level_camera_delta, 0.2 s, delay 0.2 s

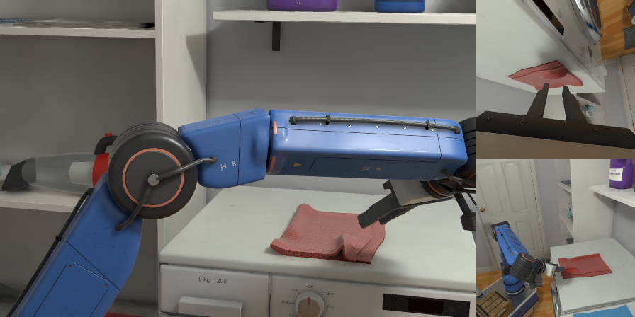R 249 376 1250, -43 59 69, -85 0 -52, 34. Camera 1319, 0 21 98, 100 -1 0

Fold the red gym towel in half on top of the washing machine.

R498500503496503500503
